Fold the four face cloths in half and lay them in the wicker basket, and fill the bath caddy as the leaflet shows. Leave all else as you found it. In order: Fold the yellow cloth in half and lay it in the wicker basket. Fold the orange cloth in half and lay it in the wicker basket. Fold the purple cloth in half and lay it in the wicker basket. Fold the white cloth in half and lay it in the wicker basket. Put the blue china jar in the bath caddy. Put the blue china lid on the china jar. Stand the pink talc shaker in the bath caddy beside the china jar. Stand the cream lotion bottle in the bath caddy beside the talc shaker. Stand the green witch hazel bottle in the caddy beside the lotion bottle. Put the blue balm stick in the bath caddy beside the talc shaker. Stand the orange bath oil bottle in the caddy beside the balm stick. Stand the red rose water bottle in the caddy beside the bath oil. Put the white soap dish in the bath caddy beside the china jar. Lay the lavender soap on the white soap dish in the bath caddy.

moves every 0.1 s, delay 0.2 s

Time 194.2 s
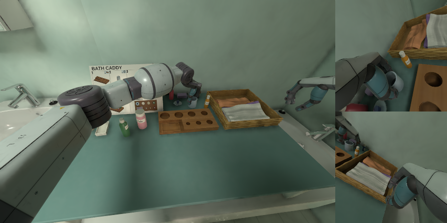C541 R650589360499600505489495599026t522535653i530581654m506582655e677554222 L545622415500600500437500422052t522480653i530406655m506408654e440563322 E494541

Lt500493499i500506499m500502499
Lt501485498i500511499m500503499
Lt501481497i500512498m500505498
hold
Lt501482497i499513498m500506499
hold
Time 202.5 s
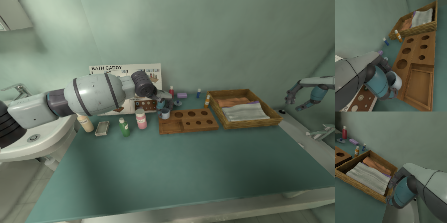C541 R650588360499600505489495599026t522535653i530581654m506582655e677554222 L498620381500600500437500422048t521478653i530408655m505411655e383563301 E494541

L501500500
L501501500
L500502500
L500502500
hold
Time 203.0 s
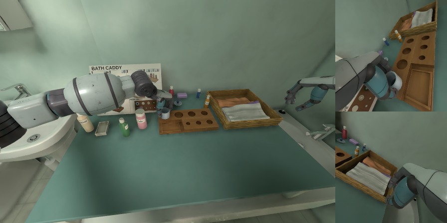C541 R650588360499600505489495599026t522535653i530581654m506582655e677554222 L498620381500600500437500422048t521478653i530408655m505411655e383563301 E494541

hold
Lt501491499i500506499m501503499
Lt501500500i500501500m500501500
Lt500501500i500499500m500499500
L500501500
Lt499500500i500499500m500498500
Lt500501500i500499500
Lt500505500i500495500m500494500
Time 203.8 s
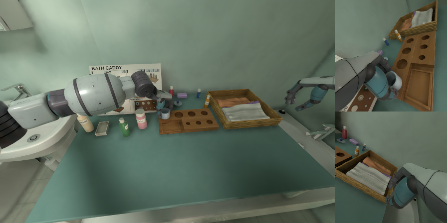C541 R650588360499600505489495599026t522535653i530581654m506582655e677554222 L498620381500600500437500422052t521480653i530406655m505409655e383563301 E494541

Lt500508500i500491500m500489500
Lt500509500i500490500m500488500
Lt500505500i500494500
Lm501496500
Lt501500500
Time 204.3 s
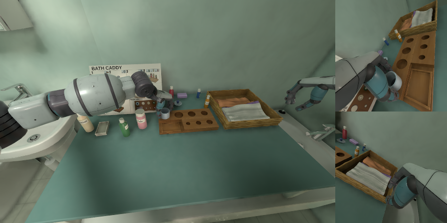C541 R650588360499600505489495599026t522535653i530581654m506582655e677554222 L498621381500600500437500422068t521487653i530398655m505399655e383563301 E494541

hold
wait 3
L499497500
L499491500
L499487500
